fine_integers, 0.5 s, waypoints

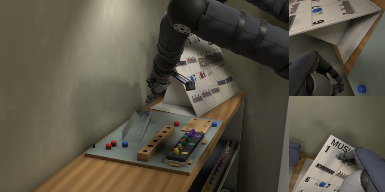R 551 46 259, 0 0 -100, 100 0 0, 96, tips 15 -12 123, 21 106 124, 4 106 125, -13 107 122, -28 104 102. L 626 178 63, 56 14 -82, -31 95 -4, 0, tips 15 -40 124, 16 -55 125, 7 -44 69, -10 -40 61, -22 -40 55. Camera -274 1198 446, 65 -71 -27, -74 -68 3
55051,4624,25870,-22212,-22213,10,9600,1494,-1194,12310,2112,10563,12425,394,10617,12531,-1255,10667,12163,-2816,10435,10224,62638,17835,6277,-4068,24924,718,0,1518,-3971,12442,1618,-5530,12541,652,-4404,6898,-964,-4042,6114,-2154,-3972,5525

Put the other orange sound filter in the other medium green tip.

55050,4625,25877,-22216,-22215,5,9600,1493,-1193,12310,2112,10562,12425,393,10616,12531,-1256,10666,12164,-2816,10434,10224,57868,19701,8512,-3906,24971,696,28,1585,-4527,12281,1696,-5015,12380,647,-4393,6962,-972,-4051,6163,-2094,-3940,5581
